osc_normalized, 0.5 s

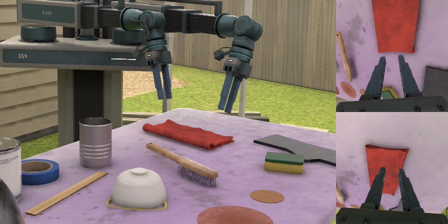R 439 301 103, 29 19 -94, -73 68 -9, 27. L 603 471 107, 29 -27 -92, -68 62 -40, 27. Camera 2162 264 465, -97 3 -23, 2 100 3

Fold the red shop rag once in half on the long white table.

[-0.001, 0.001, 0.184, 0.000, 0.001, 0.000, 0.32, 0.000, -0.001, 0.182, 0.000, 0.000, -0.001, 0.33]
